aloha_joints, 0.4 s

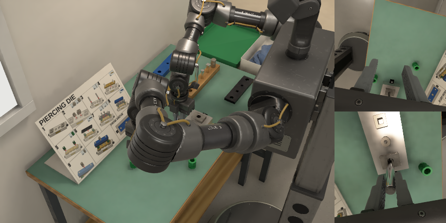R joints 101 -11 -109 97 -68 8 116, 415 64 1008, 0 0 -100, -99 14 0, 18. L joints 137 56 -126 132 -77 21 63, 388 371 1155, 0 0 -100, 99 -13 0, 44. Torso joints 830. Base. Camera -41 1043 2119, 33 -63 -70, -89 -45 -2
[2.389, 0.975, -2.195, 2.311, -1.345, 0.374, 1.106, 0.40, 1.766, -0.196, -1.902, 1.697, -1.180, 0.144, 2.027, 0.16, 0.830, 0.000, 0.000, 0.000]

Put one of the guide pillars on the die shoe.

[2.389, 0.975, -2.195, 2.311, -1.344, 0.373, 1.107, 0.40, 1.712, -0.206, -1.940, 1.667, -1.162, 0.099, 2.005, 0.07, 0.830, 0.000, 0.000, 0.000]
